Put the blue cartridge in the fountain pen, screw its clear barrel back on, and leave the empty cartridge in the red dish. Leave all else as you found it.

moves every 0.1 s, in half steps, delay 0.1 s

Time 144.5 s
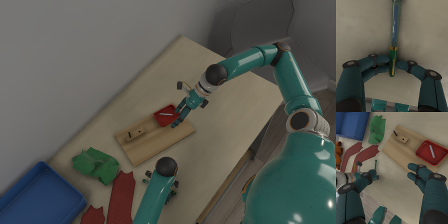C558 R500769409444580479525540588069t500456645i512542647m488543647e596741458 L490817355498600501540500592013t500517629i512487630m488487630e470765283

Lt500507500
Li500494501
Lt500501500
hold
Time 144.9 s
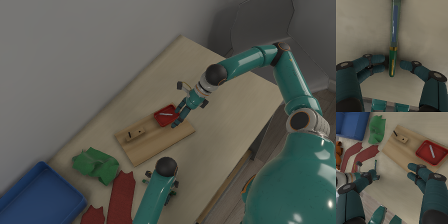C558 R500769409444580479525540588069t500456645i512542647m488543647e596741458 L490817355498600501540500592029t500524629i512478630m488478630e470765283

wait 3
L500494500
L500484500t500503500i500496500m500496500
L498468497t500510502i500488504m500488504
L495454494504500502500t500513508i500480514m500480515
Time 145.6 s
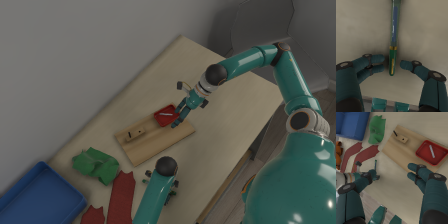C558 R500769409444580479525540588069t500456645i512542647m488543647e596741458 L490815355498600501540500592031t500525630i512477631m488477630e470764284

L494438489509498505500t500516514
L493424480513498507500m500491509
L488420474519498511500i500498503
L484422469523496513500
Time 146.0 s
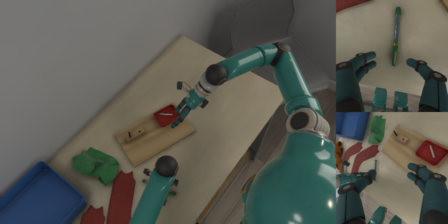C558 R500769409444580479525541588069t500456645i512542647m488543647e596741458 L488802353495600507539496592068t500542642i512457644m488457645e467758280

L483430465525496516500
L482438461526496518500
L482444461528496516500
L483450465527496515500
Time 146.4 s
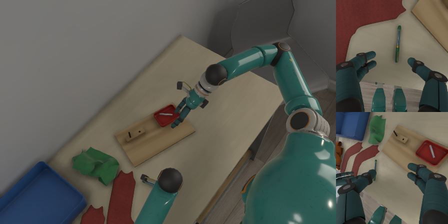C558 R500769409444580479525541588069t500456645i512542647m488543647e596741458 L485788347484596522538485591069t500544644i512457645m488457645e466750265

L486464473519498511500
L492478483510498507500
L497490492505498504500
L499496498
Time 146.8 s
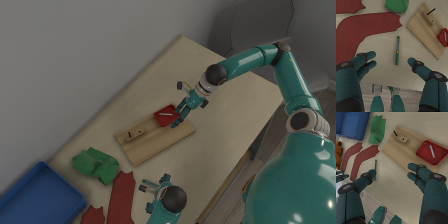C558 R500769409444580479525541588069t500456645i512542647m488543647e596741458 L482779340474589537538474589069t500544644i512457645m488457645e468746252

hold
hold
hold
hold
